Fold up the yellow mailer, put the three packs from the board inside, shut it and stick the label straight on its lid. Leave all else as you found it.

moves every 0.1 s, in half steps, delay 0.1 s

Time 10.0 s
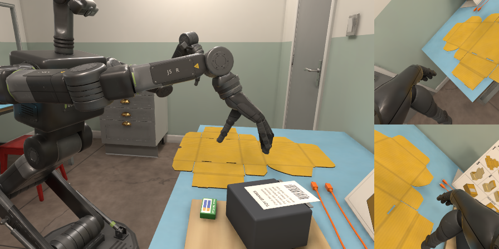C517 R538563413486599501598514487096t515488623i521606624m504606625r487607622l472604602e444523401 L524543551500600500408500540096t515512623i521394624m504394625r487393622l472396602e465551598

hold
hold
hold
L519520472500494503500t500497501i500503501m500503500r500503500l500502501e502480504
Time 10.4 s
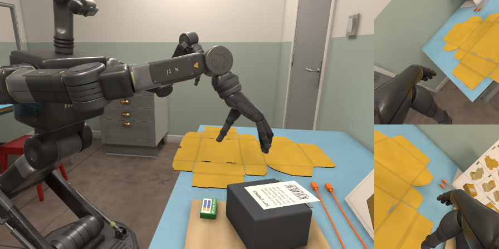C517 R537562413486599501598514487096t515488623i521606624m504606625r487607622l472604602e443523400 L524543551500600500408500540096t515512623i521394624m504394625r487393622l472396602e465551598

R497500500t500502501i500498501m500497500r500497500l500498501 L539542447501486506500t500495501i500502501m500501500r500506500l500504502e513472500
R497510500t500504501i500495501m500495500r500495500l500497502 L552558434502482507500t500482504i500509503m500505501r500506500l500504502e532492474
R496522499t500507501i500493501m500493500r500493500l500495503 L556560432502482507500t500497500i500505500m500504500r500503500l500501501e547520447
R496524499t500507501i500494500l500493503 L555560429502484507500t500498500i500508500m500509500r500505500l500504502
